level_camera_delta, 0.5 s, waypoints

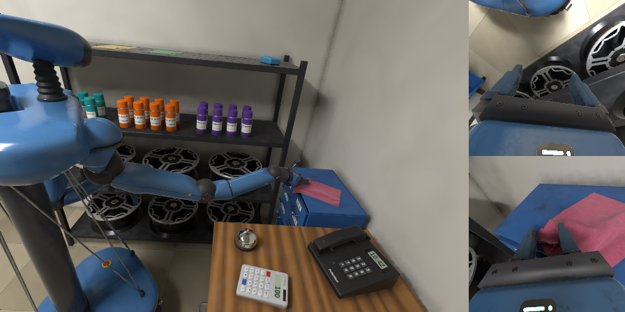R 402 602 959, 79 38 48, 52 0 -85, 44. L -534 904 1076, 10 99 10, -72 0 69, 94. Camera 1513, 4 47 88, 100 -9 0

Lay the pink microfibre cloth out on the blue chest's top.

R484442475499502504536 L500500500
